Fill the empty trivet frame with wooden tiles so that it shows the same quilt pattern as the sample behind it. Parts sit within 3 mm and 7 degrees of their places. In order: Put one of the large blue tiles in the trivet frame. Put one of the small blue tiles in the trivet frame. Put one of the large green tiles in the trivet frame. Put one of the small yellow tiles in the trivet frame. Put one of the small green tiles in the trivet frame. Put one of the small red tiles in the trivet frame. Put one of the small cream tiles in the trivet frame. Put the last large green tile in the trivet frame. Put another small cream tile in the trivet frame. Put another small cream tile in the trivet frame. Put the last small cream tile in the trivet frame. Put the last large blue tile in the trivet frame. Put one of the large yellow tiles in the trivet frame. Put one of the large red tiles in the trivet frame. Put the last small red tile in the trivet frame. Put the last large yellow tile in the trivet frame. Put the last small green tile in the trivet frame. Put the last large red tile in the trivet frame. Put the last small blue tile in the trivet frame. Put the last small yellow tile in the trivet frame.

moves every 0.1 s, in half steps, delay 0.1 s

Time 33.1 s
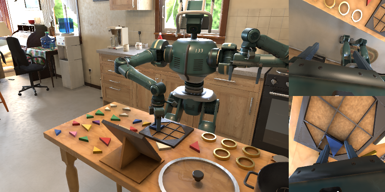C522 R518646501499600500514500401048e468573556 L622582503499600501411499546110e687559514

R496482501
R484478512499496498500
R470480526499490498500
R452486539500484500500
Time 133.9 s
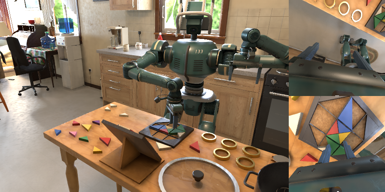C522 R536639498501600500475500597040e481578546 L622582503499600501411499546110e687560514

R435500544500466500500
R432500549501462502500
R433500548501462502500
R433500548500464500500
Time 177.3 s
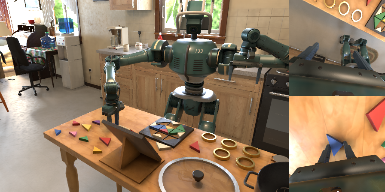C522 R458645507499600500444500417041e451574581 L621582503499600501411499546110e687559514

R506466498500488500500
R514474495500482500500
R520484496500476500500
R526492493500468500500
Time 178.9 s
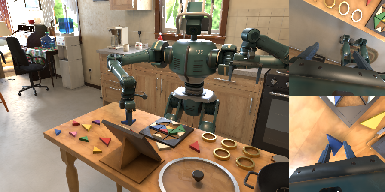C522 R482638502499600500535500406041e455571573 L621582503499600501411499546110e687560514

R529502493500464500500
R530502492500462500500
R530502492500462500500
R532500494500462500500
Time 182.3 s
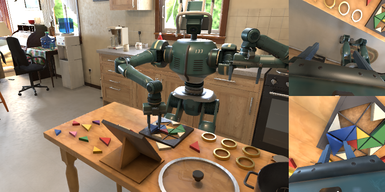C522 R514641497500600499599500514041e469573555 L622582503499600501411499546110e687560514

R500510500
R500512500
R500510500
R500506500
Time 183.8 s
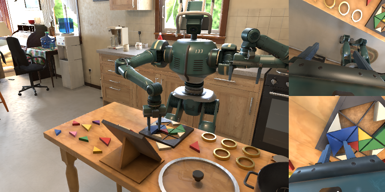C522 R514644496500600499599500515041e469574555 L622582503499600501411499546110e687560514

hold
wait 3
R500498500
R500496500
R500490500
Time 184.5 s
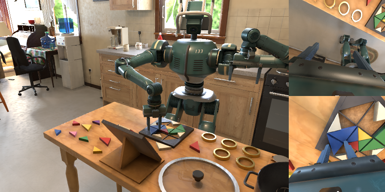C522 R514644496500600499599500515045e469574555 L622582503499600501411499546110e687560514

R500486500
R500488500
R500492500
R499494498
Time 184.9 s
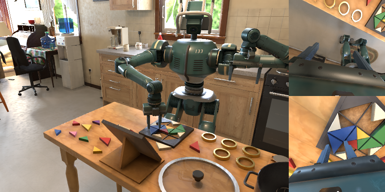C522 R514641496500600499599500515045e469573555 L622582503499600501411499546110e687560514

hold
hold
hold
R494494500500506500508
R487490501500512500500
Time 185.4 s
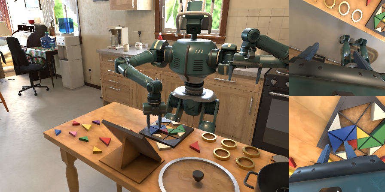C522 R513641496500600499599500515045e469572555 L622582503499600501411499546110e687560514

R479490503500518500500
R470494505500524500500
R461496505500532500500
R456498504500536500500
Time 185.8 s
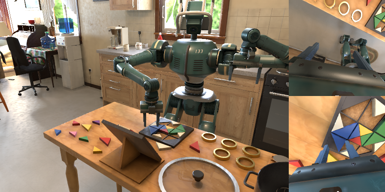C522 R509639497500600499600500502053e466571557 L622582503499600501411499546110e687560514

R454500505500538500500
R454500505500538500500
R456500507500538500500
R456500507500538500500
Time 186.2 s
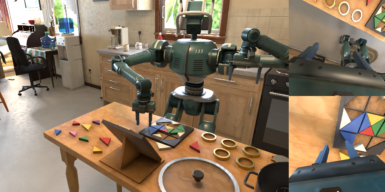C522 R499639498500600499597500474053e462571562 L622582503499600501411499546110e687560514

R454500508500538500500
R456500507500536500500
R456500507500536500500
R454500505500538500500
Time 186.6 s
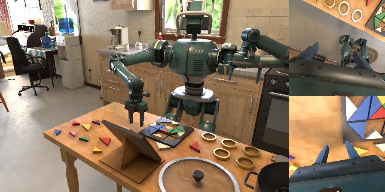C522 R490639499500600499585500448053e458571567 L622582503499600501411499546110e687560514

R454498505500538500500
R454500505500538500500
R456500507500536500500
R454502508500538500500
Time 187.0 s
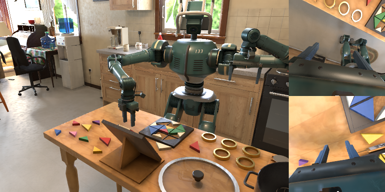C522 R480638500500600499567500426053e456571571 L622582503499600501411499546110e687560514

R454500508500538500500
R454500508500538500500
R454498508501536502500
R454498508501538502500
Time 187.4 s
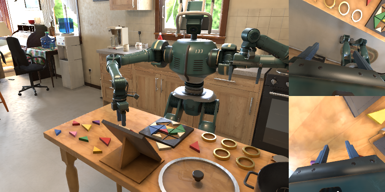C522 R470638502500600499544500410053e453572575 L622582503499600501411499546110e687560514

R456498507498538501500
R453500507498538501500
R453500507500536500500
R453500507500536500500
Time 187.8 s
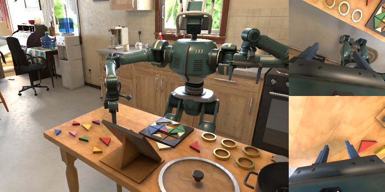C522 R459638504499600500516500401053e452571579 L622582503499600501411499546110e687560514

R453502507500538500500
R453502507500538500500e497494505
R454502508500538500500
R456500507500536500500
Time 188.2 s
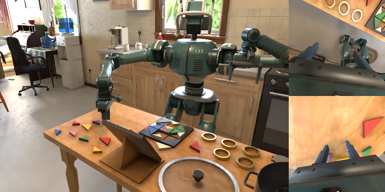C522 R449639505499600500488500401053e451571580 L622582503499600501411499546110e687560514

R454502508500536500500
R454502508500538500500
R454500508500538500500
R456498507501538502500
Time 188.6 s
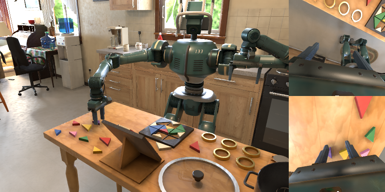C522 R439639507500600500460500408053e451571581 L621582503499600501411499546110e687560514

R456500507500538503500
R457502506498536501500
R460506506500532500500
R467510505500528500500
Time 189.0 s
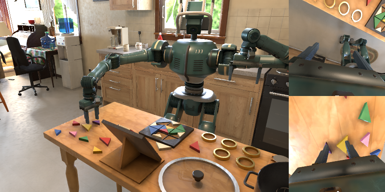C522 R429639509499600500436500423053e451572581 L622582503499600501411499546110e687560514

R476518503500520500500
R484522503500514500500
R491526502
R497526500
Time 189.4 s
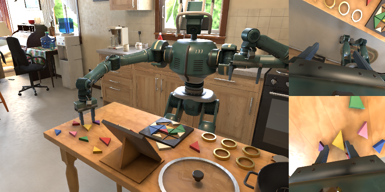C522 R423642510500600501424500434053e452574579 L622582503499600501411499546110e687560514

R499522498
R499514498
R500506500
hold
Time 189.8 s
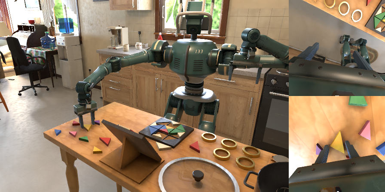C522 R423647510500600501424500435053e453576578 L622582503499600501411499546110e687560514

hold
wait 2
R500502500500500500497
hold
R500502500500500500497
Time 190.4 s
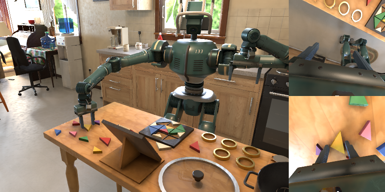C522 R423647510500600501424500435050e453576578 L622582503499600501411499546110e687560514

R500500500500500500497
R500500500500500500497
R500500500500500500497
R500500500500500500497
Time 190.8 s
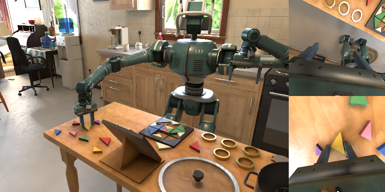C522 R423647510500600501424500435044e453576578 L622582503499600501411499546110e687560514

R500500500500500500497
R500500500500500500497
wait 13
R500482500
R502464499500502500500
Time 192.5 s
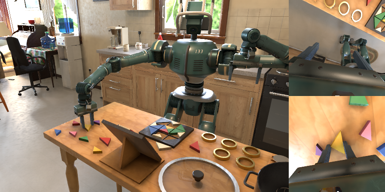C522 R423647510500600501424500435041e453576578 L622582503499600501411499546110e687560514

R508458501500506500500
R520466501500510500500
R532478504500518500500
R541486504500524500500
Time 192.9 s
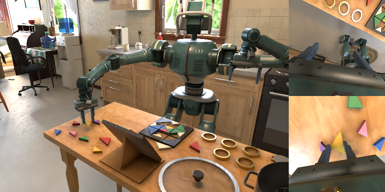C522 R425640510500600501421500438041e451572580 L622582503499600501411499546110e687560514

R552494505500530500500
R559500504500536500500
R564502503500538500500
R565500501500538500500
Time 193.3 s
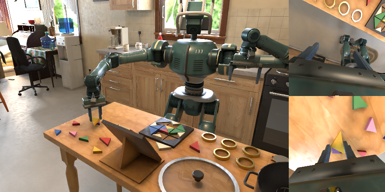C522 R435638511499600500410499457041e449571585 L622582503499600501411499546110e687560514

R564498503502538499500
R562498504502538499500e498490504
R562500504499538498500
R562500504500538500500
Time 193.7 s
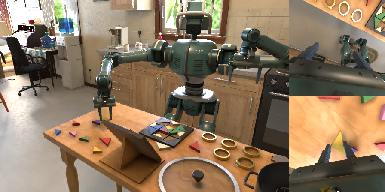C522 R449638511499600501401500484041e449570586 L621582503499600501411499546110e687560514

R563500506500538500500
R565500504500538500500
R564502503502538499500
R565502501500538497500
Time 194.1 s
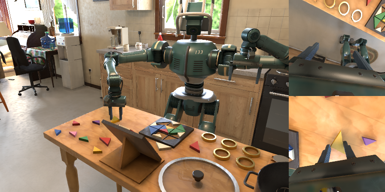C522 R463638512499600501401499512041e449570585 L621582503499600501411499546110e687560514

R566500503499538498500
R565498504500538500500
R562500504500538500500
R565502504500538500500
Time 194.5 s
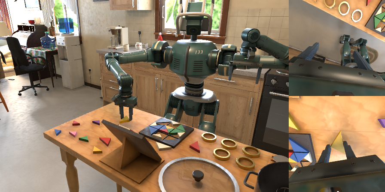C522 R477638513500600501408500540041e450570582 L622582503499600501411499546110e687560514

R565502504502538499500
R564500503502536499500
R564500503500536500500
R565500504500538500500
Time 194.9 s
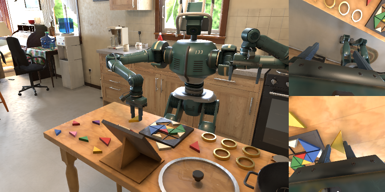C522 R491638514500600501423500563041e453571577 L622582503499600501411499546110e687560514

R565500504500538500500
R562500504500538500500
R562500504500538500500e522500467
R564500503499538498500
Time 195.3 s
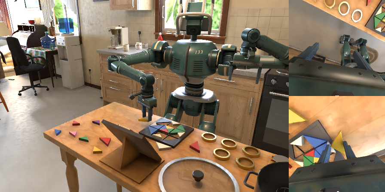C522 R505638515500600501444500583041e456573570 L622582503499600501411499546110e687560514

R564500503499538498500
R564502503502536499500
R557500501502532499500
R547502502500528500500
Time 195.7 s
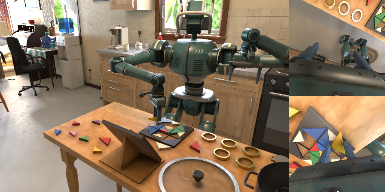C522 R519638516501600500469500595041e462574563 L622582503499600501411499546110e687560514

R534506502500522500500
R523510501500514500500
R511510501
R503508500500502500500
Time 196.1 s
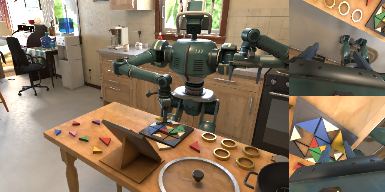C522 R527639516501600500485500599041e466575558 L622582503499600501411499546110e687560514

R500506500
R500504500
R500502500
hold
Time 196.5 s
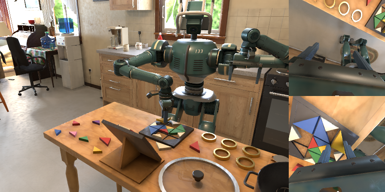C522 R527641516501600500486500599041e467576558 L622582503499600501411499546110e687560514

hold
hold
R500500500
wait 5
R498502501
R498506501500498500500
R498510501
R500510500
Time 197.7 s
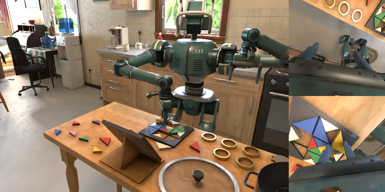C522 R527642516501600500486500599041e466576558 L622582503499600501411499546110e687560514

R500510500
R502510499
R502508499
hold
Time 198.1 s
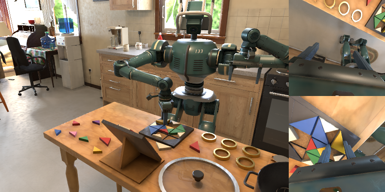C522 R527644516501600500485500599041e467578558 L622582503499600501411499546110e687560514

hold
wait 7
R500500500500500500503
hold
hold
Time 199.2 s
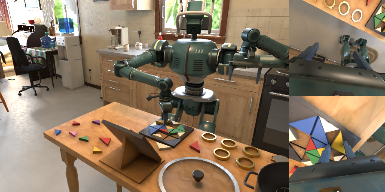C522 R527644516501600500485500599044e467578558 L622582503499600501411499546110e687560514

hold
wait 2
R500496500
R500490500
R500484500
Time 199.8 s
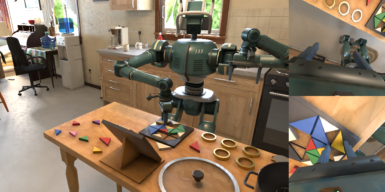C522 R527644516501600500485500599044e467578558 L622582503499600501411499546110e687560514

R500478500
R500478500
R498484501
R498492501
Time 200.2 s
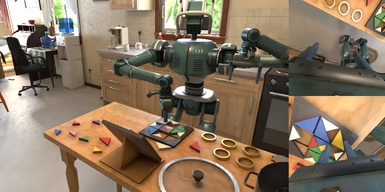C522 R527639516501600500485500599044e466576558 L622582503499600501411499546110e687560514

R500496500
hold
hold
hold
B503498504
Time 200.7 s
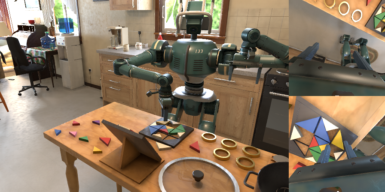C522 R527639516501600500485500599044e466575558 L622582503499600501411499546110e687560514

B514492514
B529484528
B541478539
B545476543
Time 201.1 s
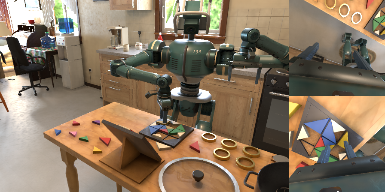C522 R524638508501600500480500598044e462575550 L619582500499600500409499540110e685560515

B541478540
B532483532
B518490518
hold
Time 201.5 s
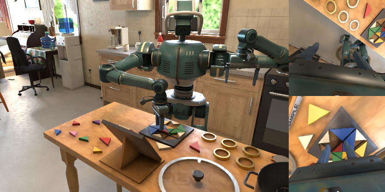C522 R519639492501600501469500595044e453575525 L614582494499600501405499530110e678560516

hold
hold
hold
hold
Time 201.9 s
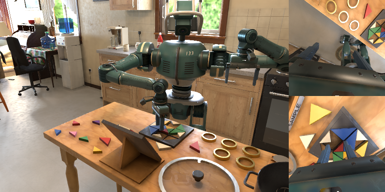C522 R519639492501600500469500595044e452575523 L614582494499600501405499530110e677560516

hold
hold
R489498499500506500509
R477496499500512500500
R462496499500518500500
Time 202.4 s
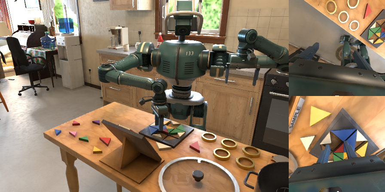C522 R517638492501600500472500596050e451575523 L614582494499600501405499530110e677560517

R449498497500524500500
R435498493500532500500
R428498491500538500500
R424500489500540500500
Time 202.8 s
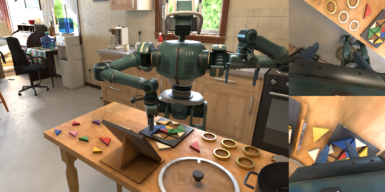C522 R506638491501600500492500600053e444575529 L614582494499600501405499530110e677560516

R424502489500538500500
R424500487500538500500
R427500484500540500500
R429502483501538502500
